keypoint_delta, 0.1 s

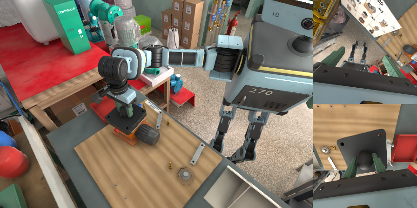R -145 504 423, 0 100 0, -83 0 56, 43. L 413 293 242, 0 100 0, -96 0 28, 110. Base. Camera 772, -3 74 67, 100 3 0

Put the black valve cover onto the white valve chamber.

R490506547492500508508500496 L500500500 B500500500
